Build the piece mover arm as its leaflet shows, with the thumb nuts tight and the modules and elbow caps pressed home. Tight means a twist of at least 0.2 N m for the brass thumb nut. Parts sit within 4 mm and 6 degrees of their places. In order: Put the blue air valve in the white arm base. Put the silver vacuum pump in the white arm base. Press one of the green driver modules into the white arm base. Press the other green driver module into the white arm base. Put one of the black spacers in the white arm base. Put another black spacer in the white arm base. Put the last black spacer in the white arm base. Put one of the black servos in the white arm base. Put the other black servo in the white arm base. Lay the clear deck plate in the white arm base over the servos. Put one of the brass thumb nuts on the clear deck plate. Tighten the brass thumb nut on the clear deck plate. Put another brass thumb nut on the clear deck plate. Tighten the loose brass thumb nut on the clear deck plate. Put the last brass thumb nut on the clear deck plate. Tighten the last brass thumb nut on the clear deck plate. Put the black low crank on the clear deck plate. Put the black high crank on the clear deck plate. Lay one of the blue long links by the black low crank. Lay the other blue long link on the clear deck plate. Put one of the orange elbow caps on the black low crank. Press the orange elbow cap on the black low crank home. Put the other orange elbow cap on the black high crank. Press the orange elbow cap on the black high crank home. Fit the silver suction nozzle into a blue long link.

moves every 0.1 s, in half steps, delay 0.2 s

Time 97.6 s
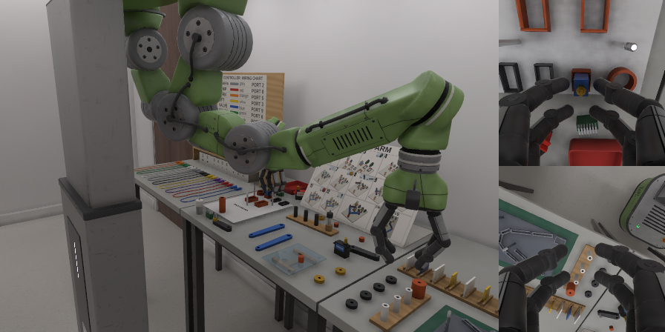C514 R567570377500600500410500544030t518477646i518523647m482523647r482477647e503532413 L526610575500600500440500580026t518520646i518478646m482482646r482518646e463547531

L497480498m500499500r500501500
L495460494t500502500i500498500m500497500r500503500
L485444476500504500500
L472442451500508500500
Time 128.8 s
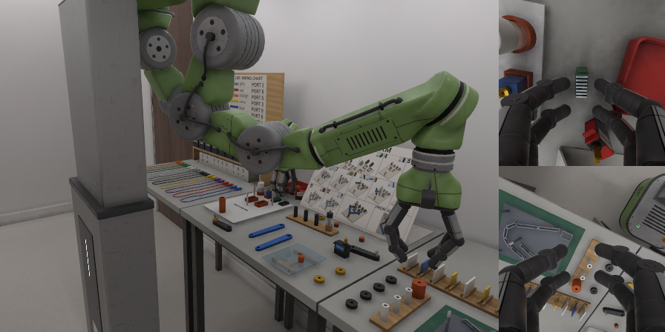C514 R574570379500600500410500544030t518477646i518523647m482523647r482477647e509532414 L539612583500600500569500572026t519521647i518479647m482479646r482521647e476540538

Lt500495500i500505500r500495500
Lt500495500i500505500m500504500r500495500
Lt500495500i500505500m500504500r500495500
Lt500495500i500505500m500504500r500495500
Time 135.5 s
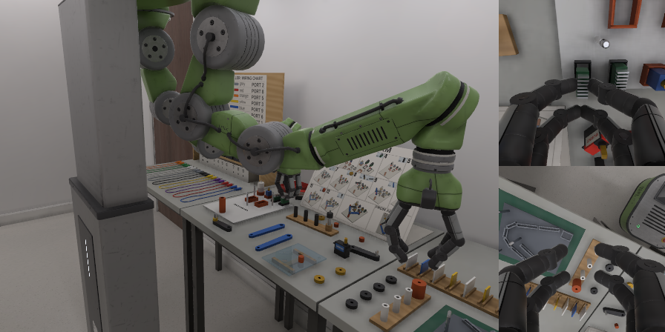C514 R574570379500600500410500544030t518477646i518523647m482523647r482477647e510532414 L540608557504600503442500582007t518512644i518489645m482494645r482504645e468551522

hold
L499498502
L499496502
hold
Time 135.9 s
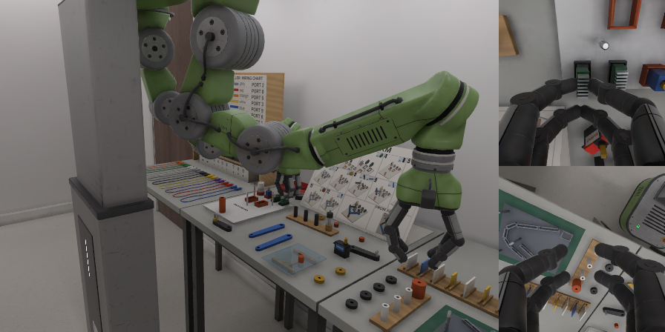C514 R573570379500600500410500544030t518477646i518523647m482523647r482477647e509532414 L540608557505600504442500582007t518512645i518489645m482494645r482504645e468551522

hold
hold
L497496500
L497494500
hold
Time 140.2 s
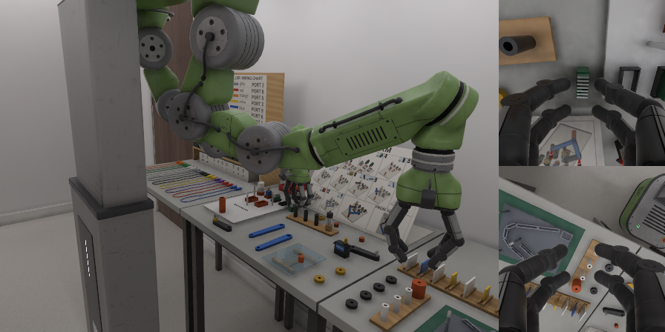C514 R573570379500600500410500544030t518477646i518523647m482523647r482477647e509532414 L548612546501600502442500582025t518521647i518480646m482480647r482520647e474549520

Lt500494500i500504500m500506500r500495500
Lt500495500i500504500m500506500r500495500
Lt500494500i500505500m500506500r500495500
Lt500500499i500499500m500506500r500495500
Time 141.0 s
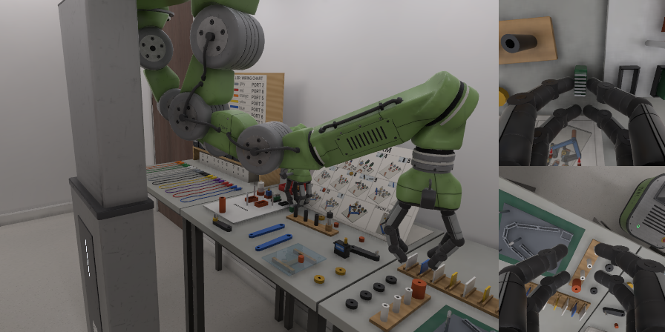C514 R574570379500600500410500544030t518477646i518523647m482523647r482477647e509532414 L548612546500600500442500582013t518512647i518484647m482493647r482509647e475549520

Lt500476487i500534481m500531478r500469479
Lt500475485i500536478m500533476r500467477
Lt500475486i500536479m500532477r500468478
Lt500476487
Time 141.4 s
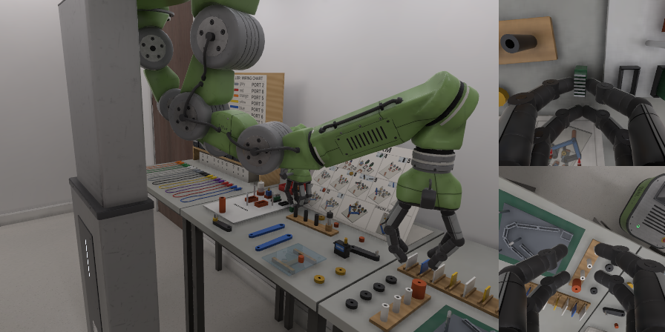C514 R574570379500600500410500544030t518477646i518523647m482523647r482477647e509532414 L548612546501600500442500582008t518510646i518486646m482496646r482506646e475549520

hold
hold
L496482502
L492466507
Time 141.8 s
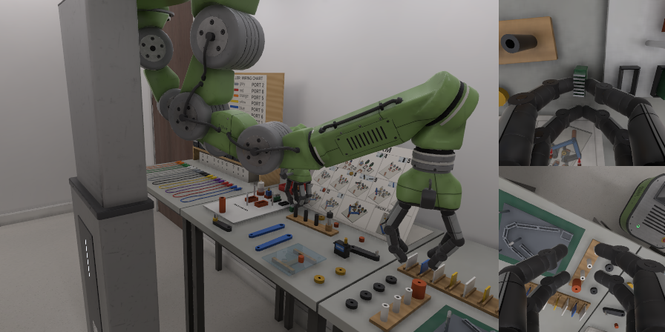C514 R574570379500600500410500544030t518477646i518523647m482523647r482477647e509532414 L548612546501600500442500582007t518509646i518486646m482496645r482506645e475549520

L481454526500494500500
L466454545499488502500
L459468554499486502500
L461490551499488502500
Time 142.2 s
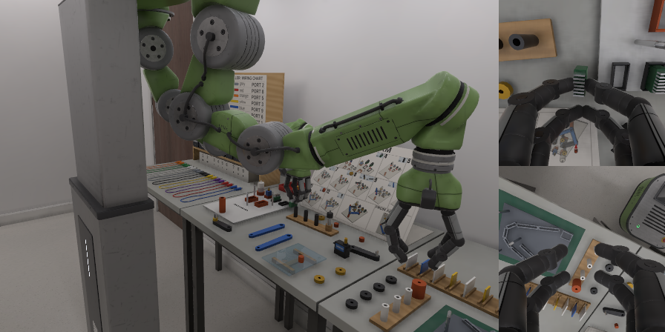C514 R574570379500600500410500544030t518477646i518523647m482523647r482477647e509532414 L546607548501600501441500581007t518509646i518486646m482496645r482506645e474548521

L475514534500492500500
L489526514
L495522504
hold
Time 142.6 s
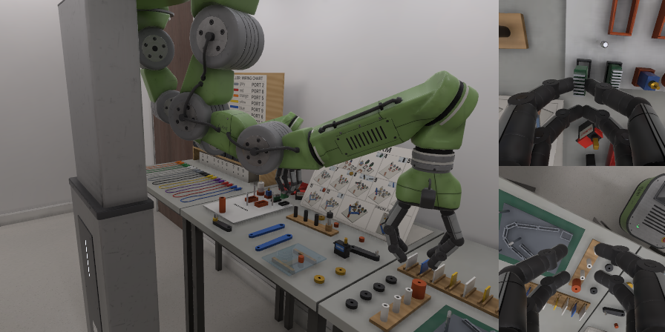C514 R573570379500600500410500544030t518477646i518523647m482523647r482477647e509532414 L540604558500600500435501576007t518509646i518486646m482496645r482506645e470549524

hold
hold
L497500500495502496500
L497502500492504491500
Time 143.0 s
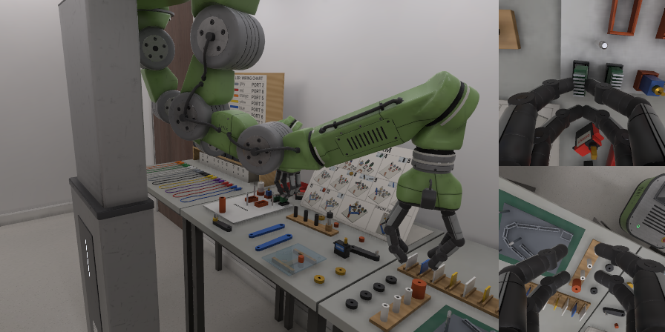C514 R574570379500600500410500544030t518477646i518523647m482523647r482477647e509532414 L539607558500600500434500575007t518509646i518486646m482496645r482506645e470550524

L496502502488506489500
L496502502488504489500
L497502500492502491500
L497500500
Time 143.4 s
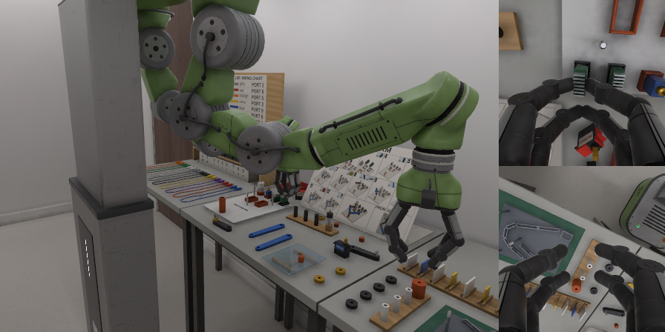C514 R574570379500600500410500544030t518477646i518523647m482523647r482477647e509532414 L539607558505600495437507577007t518509646i518486646m482496645r482506645e468550525

hold
hold
L497502500
L499506502
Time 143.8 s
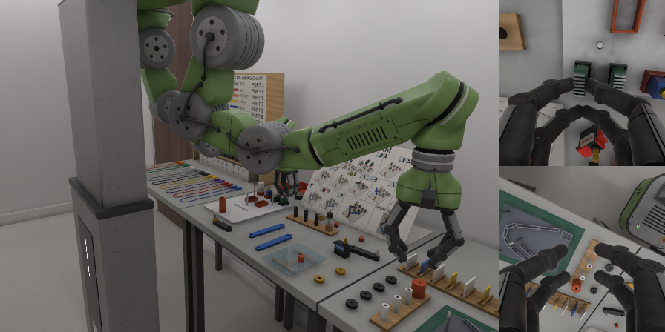C514 R573570379500600500410500544030t518477646i518523647m482523647r482477647e509532414 L539608558509599491438512577007t518509646i518486646m482496645r482506645e467551525

L499508502
L497508500
L497512500
L497518500
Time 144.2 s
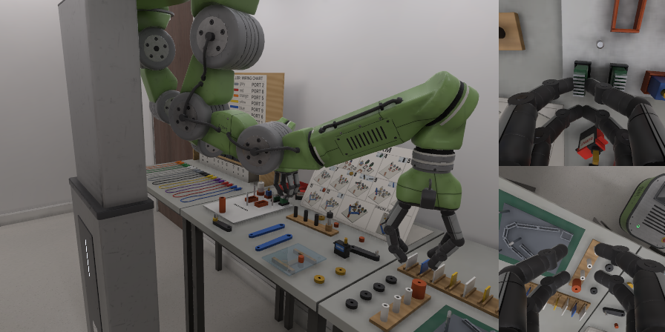C514 R573570379500600500410500544030t518477646i518523647m482523647r482477647e509532414 L539608558509599491438512577007t518509646i518486646m482496645r482506645e467551526

L497524500
L496526499
L494524498
hold
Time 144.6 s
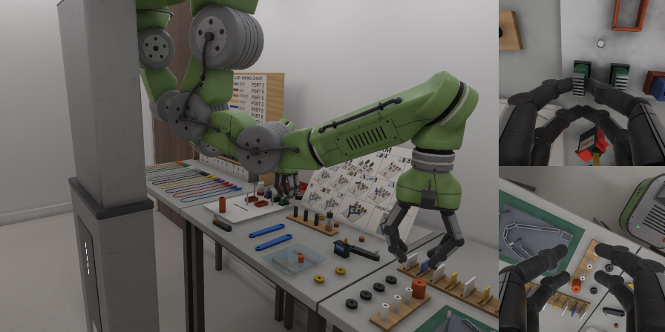C514 R573570378500600500410500544030t518477646i518523647m482523647r482477647e509532414 L540610559509599491438512577007t518508645i518485646m482496645r482506645e468551526

hold
hold
L497506500
L497494500
L497494500
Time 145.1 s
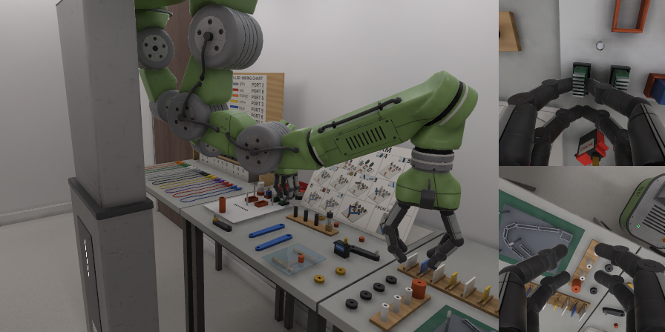C514 R573570378501600500410500544030t518477646i518523647m482523647r482477647e509533414 L539611558509599491438513577007t518508645i518485646m482496645r482506645e468551526

hold
hold
hold
Lt500482490i500528486m500525484r500475485
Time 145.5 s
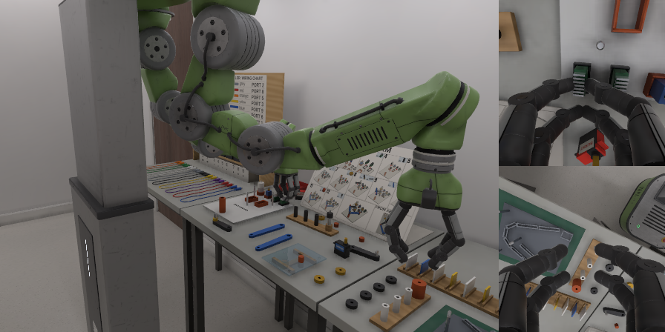C514 R574570379500600500410500544030t518477646i518523647m482523647r482477647e510532414 L539610558508599491438512577007t518509646i518486646m482496645r482506645e467551526

Lt500493497i500510496m500509496r500491496
Lt500501500i500499500m500499500r500501500
Lt500501500i500499500m500499500r500501500
Lt500502500i500499500m500499500r500501500
Lt500502499i500499499m500499499r500502499
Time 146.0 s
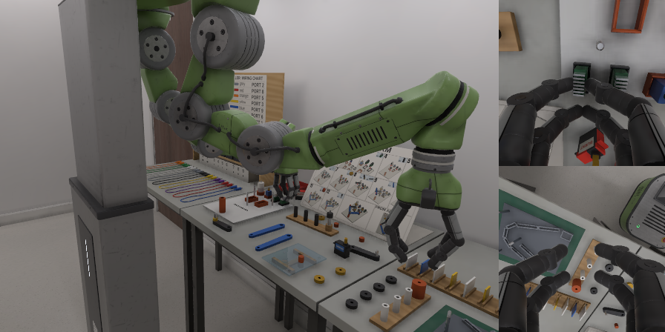C514 R574570379500600500410500544030t518477646i518523647m482523647r482477647e509532414 L539610558509599491438512577011t518510646i518484647m482495646r482508646e467551525

Lt500505500i500495500m500494500r500507500
Lt500505500i500495500m500490500r500508500
Li500496500m500490501r500507501
Li500499500
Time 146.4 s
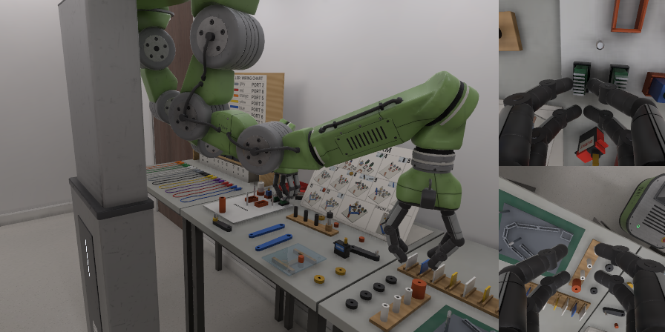C514 R574570379500600500410500544030t518477646i518523647m482523647r482477647e509532414 L539610558509599491438512577017t518514646i518481646m482491646r482512645e467551525

Li500502500
Lt500501500i500504500
hold
hold
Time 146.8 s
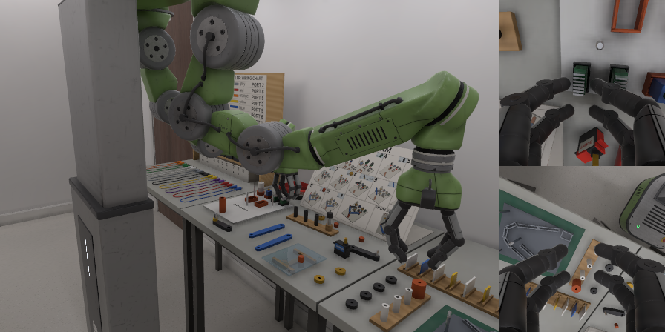C514 R574570379500600500410500544030t518477646i518523647m482523647r482477647e509532414 L539610558509599491438512577021t518517646i518479646m482483646r482517646e467551525

L498484499
L498466496500498500500t500503500i500497500m500496500r500504500
L502448484502490501500
L505440466502478504500m500497500
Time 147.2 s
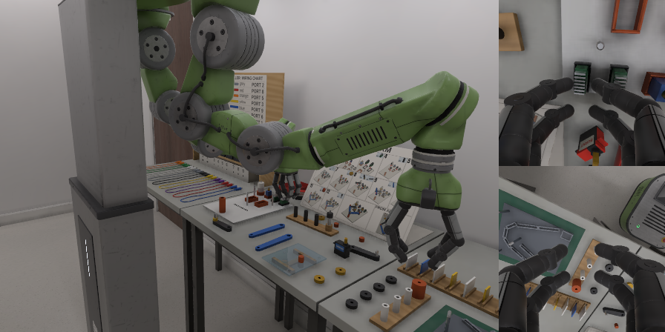C514 R574570379500600500410500544030t518477646i518523647m482523647r482477647e509532414 L539608558509599492437512577019t518517646i518482646m482483647r482517646e467551525

L510442437505460506500
L515452414506444509500
L517464400504436511500
L518476406504438511500
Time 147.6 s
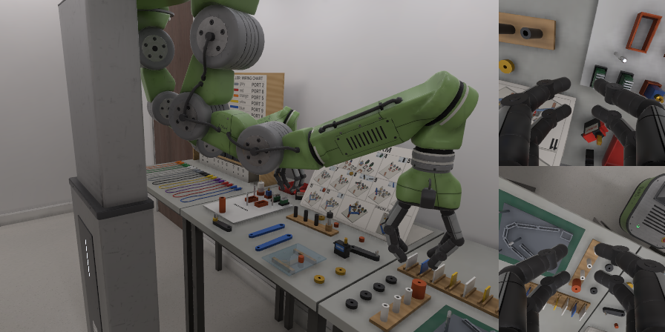C514 R573570379500600500410500544030t518477646i518523647m482523647r482477647e509532414 L541597549507600496423508563025t518520646i518479646m482480647r482520646e467550522

L514504425503452510500
L507528450500468507500
L501540476498484503500
L499536492
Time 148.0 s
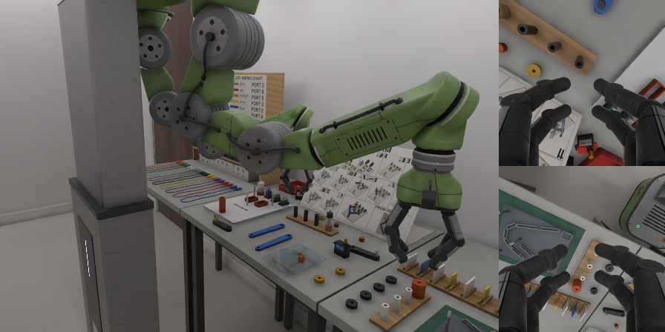C514 R574570378500600500410500544030t518477646i518523647m482523647r482477647e509532414 L545595532501600501404500529025t518520646i518479646m482480647r482521646e471550514

L497522500
hold
hold
hold
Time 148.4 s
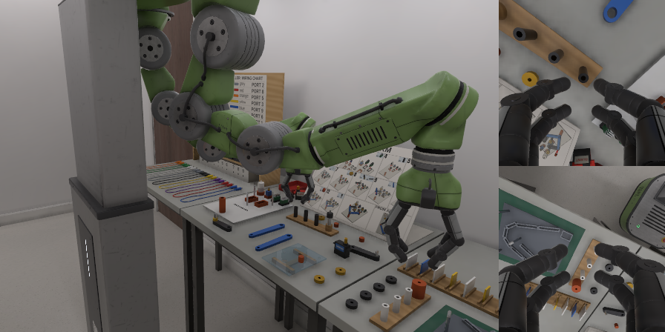C514 R574570379500600500410500544030t518477646i518523647m482523647r482477647e509532414 L545601530500600500403500524025t518520646i518479646m482480647r482521646e471551513

L497512500500498500500
L497526500
L496534499
L497530500501500498500
L497518500
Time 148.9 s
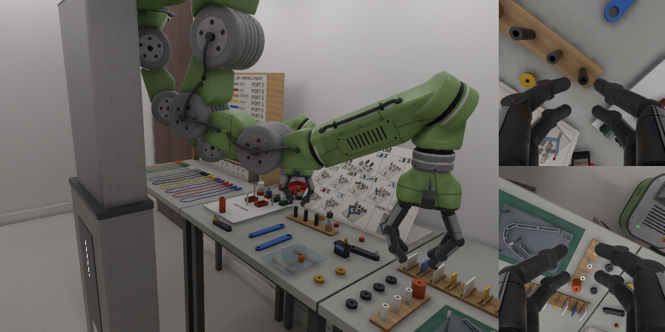C514 R574570379500600500410500544030t518477646i518523647m482523647r482477647e509532414 L545603530499600500403500523025t518520646i518479646m482480647r482521646e471552513

hold
hold
Lt500498500i500502500m500503500r500498500
Lt500496500i500505500m500505500r500496500
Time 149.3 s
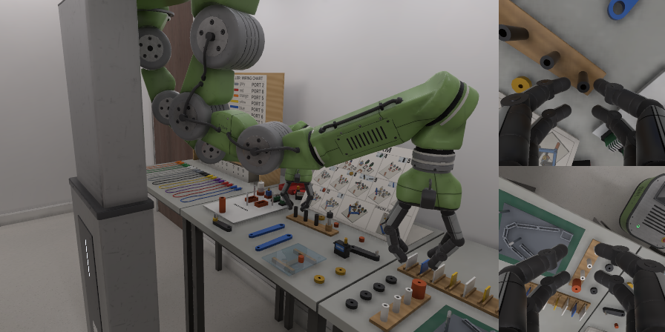C514 R574570379500600500410500544030t518477646i518523647m482523647r482477647e509532414 L545608530500600500403500523025t518520646i518479646m482480647r482521646e470553513

hold
Lt500496500i500505500m500505500r500496500
Lt500496500i500505500m500505500r500496500
Li500505500m500505500r500496500
Lt500496500i500505500m500505500r500496500
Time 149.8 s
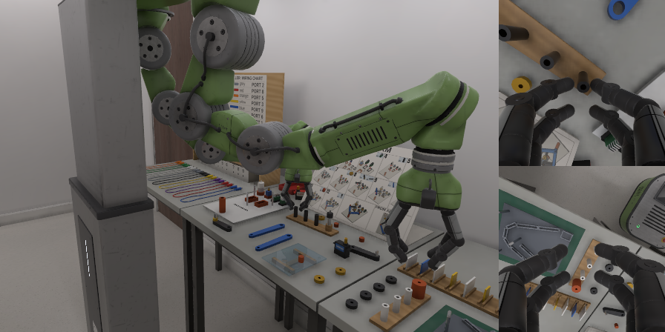C514 R574570379500600500410500544030t518477646i518523647m482523647r482477647e509532414 L545608530500600500403500523016t518516646i518484646m482484647r482517646e470553513

Lt500501500i500499500m500505500r500496500
Li500499500m500505500r500496500
Lm500505500r500496500
Lm500505500r500496500
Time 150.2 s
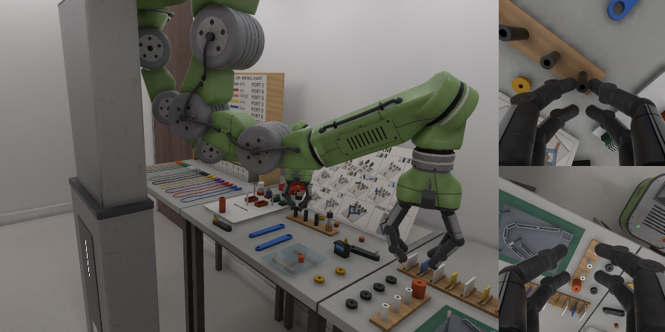C514 R574570379500600500410500544030t518477646i518523647m482523647r482477647e509532414 L545608530500600500403500523012t518514647i518486647m482490647r482512646e470553513

Lr500496500
Lr500495500
Lt500499500i500504499m500504498r500498499
Lt500495499i500509497m500509496r500493497
Lt500496500i500506499m500502499r500496499
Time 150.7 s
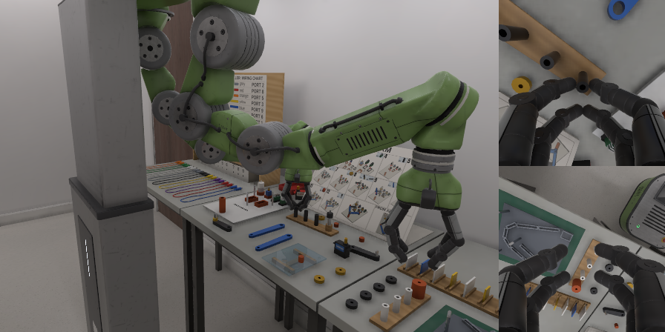C514 R574570379500600500410500544030t518477646i518523647m482523647r482477647e509532414 L545608530500600500403500523014t518515646i518486647m482494647r482508647e470553513

Lt500499499i500502499m500504498
Lt500495498i500507497m500509496r500491496
Lt500494497i500510496m500512495r500489495
hold
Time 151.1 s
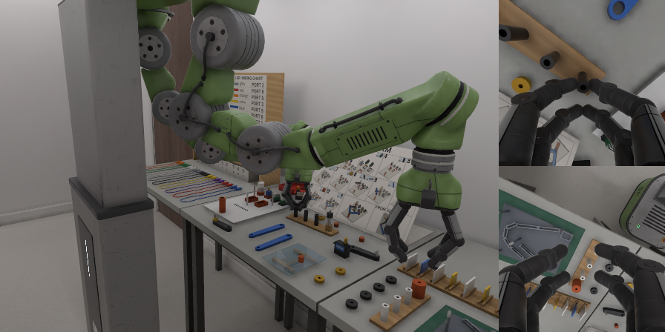C514 R574570379500600500410500544030t518477646i518523647m482523647r482477647e509532414 L545608530500600500403500523011t518514647i518488647m482495647r482508647e470553513

Lr500489495
Lt500494498
hold
L497496500
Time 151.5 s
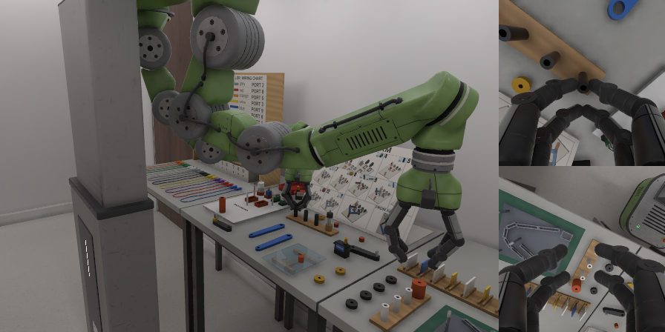C514 R574570379500600500410500544030t518477646i518523647m482523647r482477647e509532414 L545608530500600500403500523009t518514646i518489646m482495647r482507647e470553513

L497480500
L497460500500502500500
L494436505500508500500
L487424510500522500500
L471430528500554500500
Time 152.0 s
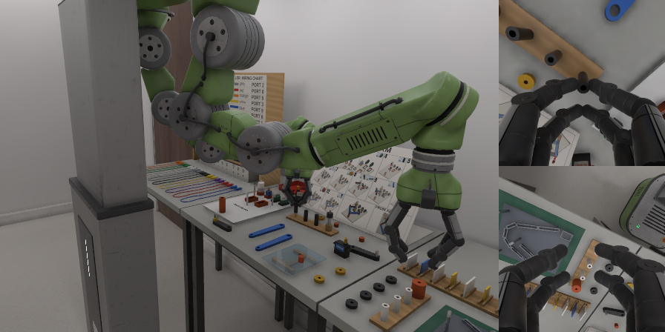C514 R574570379500600500410500544030t518477646i518523647m482523647r482477647e509532414 L545602530500600500403500524009t518514646i518489646m482496647r482507647e470552513

L455450546499586502500
L445468559500608503500
L443480562500616503500
L441484561502618501500
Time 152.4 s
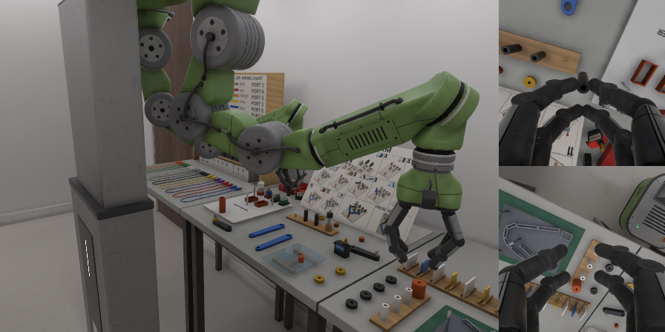C514 R574570379500600500410500544030t518477646i518523647m482523647r482477647e509532414 L538590537501600500423501563009t518514646i518489646m482496647r482507647e468549515

L441484561500618500500
L441484561502618501500
L441486561502618501500
L441486561502618501500
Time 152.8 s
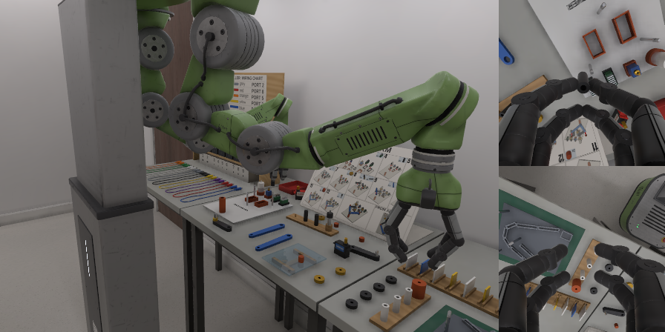C514 R574570379500600500410500544030t518477646i518523647m482523647r482477647e509532414 L527586549501600500496500600009t518514646i518489646m482496647r482507647e460546518

L443486559500616503500
L447490557502608501500
L453498549502598501500
L465518536502572501500e483488502
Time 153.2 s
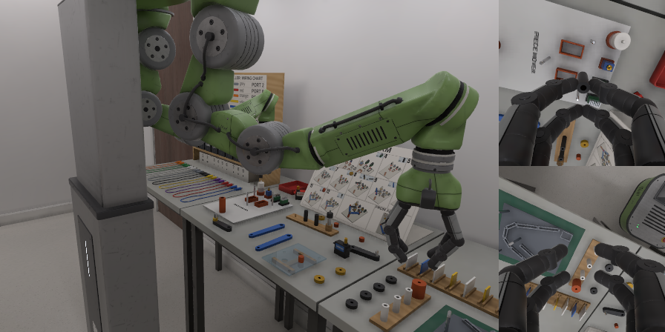C514 R573570379500600500410500544030t518477646i518523647m482523647r482477647e509532414 L516583562500600500571500571009t518514646i518489646m482496647r482507647e454541520

L478536523502546501500
L487544510500522500500
L494542505
L497524500501502498500
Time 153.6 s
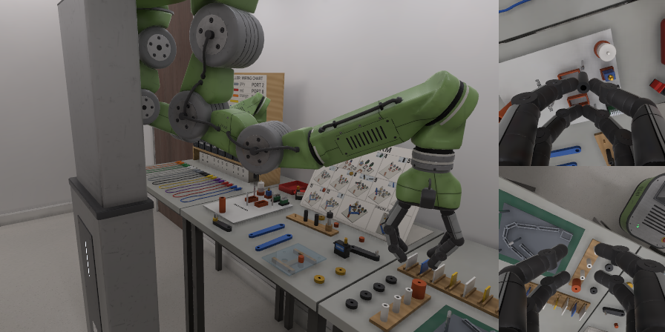C514 R573570379500600500410500544030t518477646i518523647m482523647r482477647e509532414 L509588568500600500595500532009t518514646i518489646m482496647r482507647e451538521

hold
hold
hold
L499502502
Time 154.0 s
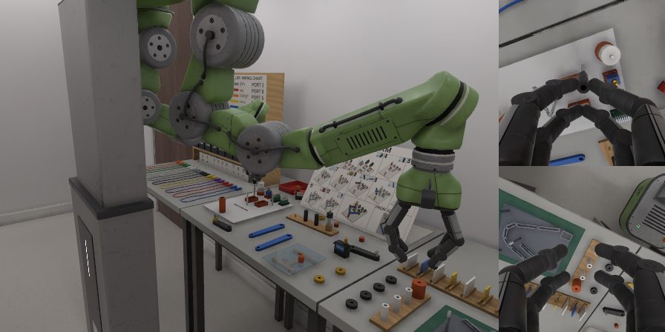C514 R574570379500600500410500544030t518477646i518523647m482523647r482477647e509532414 L509593569500600500595500530009t518514646i518489646m482496647r482507647e450541520

L499506504
hold
hold
hold
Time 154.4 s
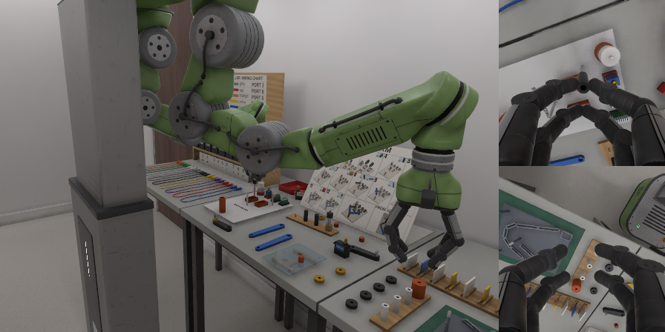C514 R573570379500600500410500544030t518477646i518523647m482523647r482477647e509532414 L509593569500600500595500531009t518514646i518489646m482496647r482507647e450541521

L498502499
L498506499
L497508500
L497508500
hold
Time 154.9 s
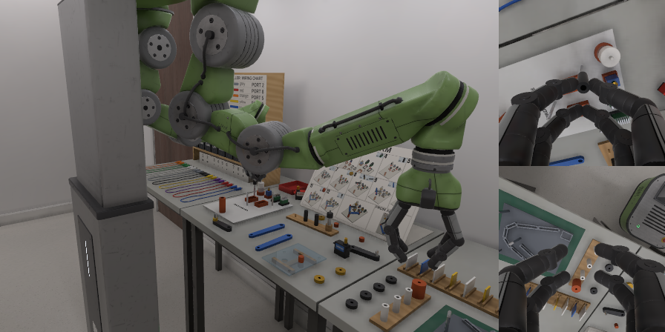C514 R573570379500600500410500544030t518477646i518523647m482523647r482477647e509532414 L509594569500600500595500531009t518514646i518489646m482496647r482507647e450542521

hold
hold
L497512500t500493497i500508497
L497524500
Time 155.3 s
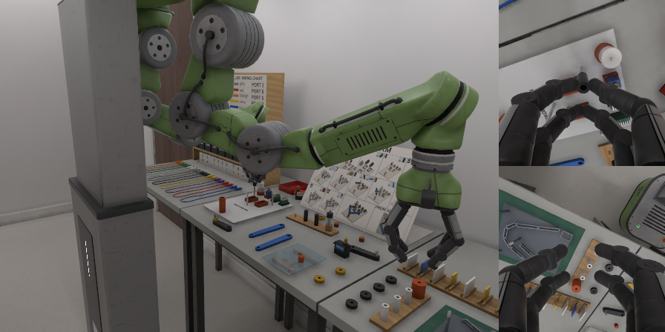C514 R574570379500600500410500544030t518477646i518523647m482523647r482477647e509532414 L509595569500600500595500531009t518514646i518489646m482496647r482507647e450542521

L497532500
L500530500
L498530499
L498530499
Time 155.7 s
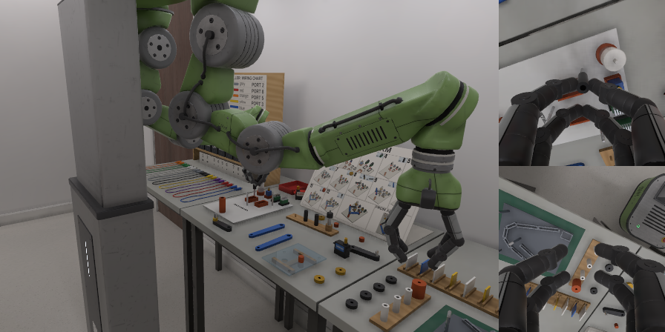C514 R573570379500600500410500544030t518477646i518523647m482523647r482477647e509532414 L509599569500600500595500530009t518514646i518488646m482496647r482507647e450544521

L497530500
L497528500
L497518500
hold
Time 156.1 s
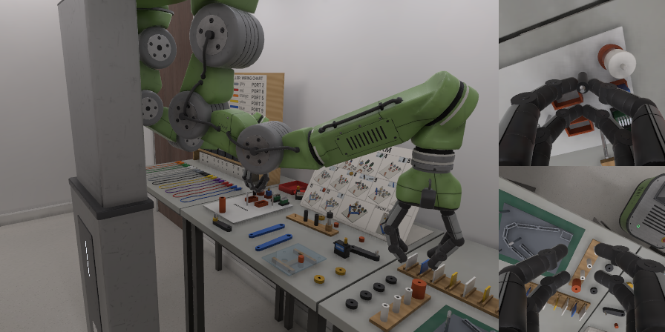C514 R573570379500600500410500544030t518477646i518523647m482523647r482477647e509532414 L509606569500600500595500531009t518513646i518488646m482496647r482507647e450546520

hold
Lt500496499i500507498m500509496r500492497
Lt500499500i500502500m500503499r500497499
Lt500501500i500499500m500499500r500501500
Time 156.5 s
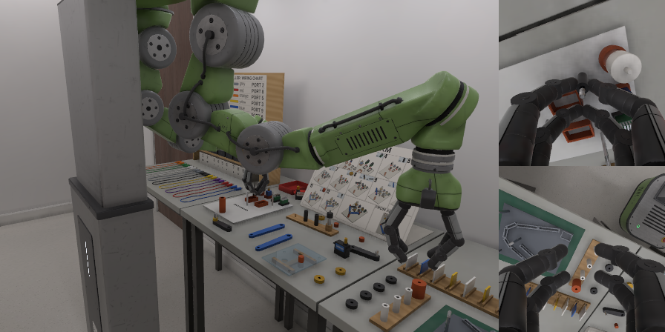C514 R573570379500600500410500544030t518477646i518523647m482523647r482477647e509532414 L509608569500600500595500531009t518513646i518488646m482495647r482507647e449547520

Lt500501500i500499500r500501500
Lt500502500i500498500m500498500r500502500
Lt500502500i500498500m500498500r500502500
Lt500506500i500495500m500493500r500507500
Lm500489499r500509499
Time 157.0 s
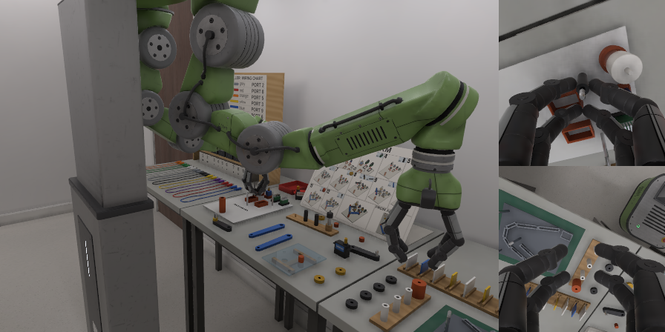C514 R574570379500600500410500544030t518477646i518523647m482523647r482477647e509532414 L509608569500600500595500531013t518515646i518486647m482493647r482509647e449547520

Lt500503500m500489499
Lt500499501
Lr500502500
Lm500499500
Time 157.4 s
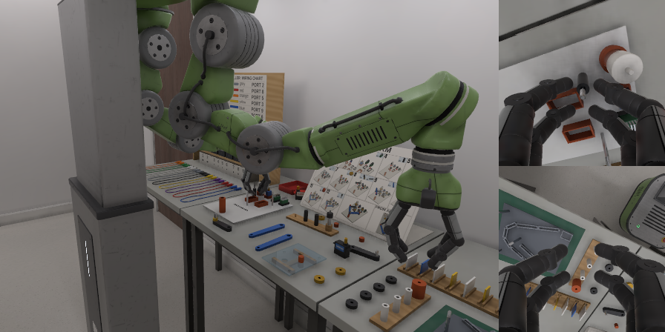C514 R573570379500600500410500544030t518477646i518523647m482523647r482477647e509532414 L509608569500600500595500531023t518520646i518482647m482484646r482517646e449547520

hold
hold
L498480499500498500500
L504460495500492500500t500502500i500498500m500498500r500502500
L517444480500470500500
